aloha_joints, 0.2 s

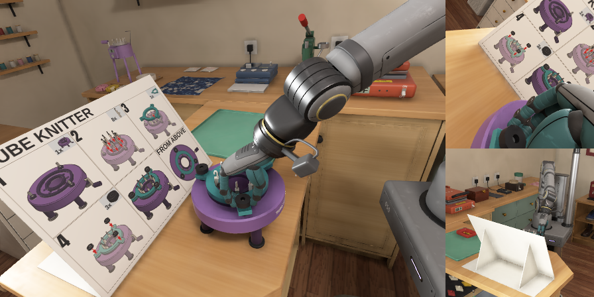R joints -31 3 -11 114 -26 32 42, 483 129 120, -1 0 -100, 100 -6 -1, 19, tips 11 23 104, 19 55 105, 3 55 105. Torso joints 539. Base. Camera 419 448 425, 23 -82 -52, -97 -20 -11
[-0.545, 0.055, -0.186, 1.985, -0.449, 0.554, 0.737, 0.24, 0.011, 0.023, 0.104, 0.019, 0.055, 0.105, 0.003, 0.055, 0.105, 0.539, 0.000, 0.000, 0.000]

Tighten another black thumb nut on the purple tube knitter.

[-0.621, 0.106, -0.180, 1.928, -0.667, 0.735, 1.209, 0.05, 0.017, 0.042, 0.098, 0.017, 0.041, 0.100, 0.003, 0.049, 0.103, 0.539, 0.000, 0.000, 0.000]
